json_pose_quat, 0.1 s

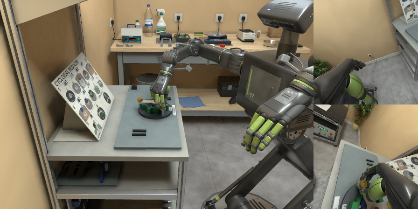R 409 -263 82, 0 -1 -100, 74 68 -1, 15, tips 16 29 124, 29 59 125, 8 59 125, -10 42 57, -22 41 52. L 351 305 261, -1 0 -100, -100 -1 1, 96, tips 15 12 123, 21 -106 124, 4 -106 125, -13 -107 122, -28 -104 102. Base. Camera 781 691 618, -30 -83 -46, -94 34 1
{"right": {"position": [0.409, -0.263, 0.082], "rotation": [0.001, 0.403, 0.915, -0.007], "gripper": 0.015, "thumb": [0.016, 0.029, 0.124], "index": [0.029, 0.059, 0.125], "middle": [0.008, 0.059, 0.125], "ring": [-0.010, 0.042, 0.057], "little": [-0.022, 0.041, 0.052]}, "left": {"position": [0.351, 0.305, 0.261], "rotation": [0.003, 0.710, -0.704, -0.001], "gripper": 0.096, "thumb": [0.015, 0.012, 0.123], "index": [0.021, -0.106, 0.124], "middle": [0.004, -0.106, 0.125], "ring": [-0.013, -0.107, 0.122], "little": [-0.028, -0.104, 0.102]}, "base": [0.000, 0.000, 0.000]}

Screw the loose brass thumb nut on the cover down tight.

{"right": {"position": [0.408, -0.263, 0.082], "rotation": [0.001, 0.402, 0.916, -0.008], "gripper": 0.000, "thumb": [0.020, 0.067, 0.107], "index": [0.021, 0.039, 0.116], "middle": [0.005, 0.041, 0.116], "little": [-0.022, 0.042, 0.051]}, "left": {"position": [0.351, 0.306, 0.261], "rotation": [0.002, 0.710, -0.704, -0.001]}, "base": [0.000, 0.000, -0.001]}
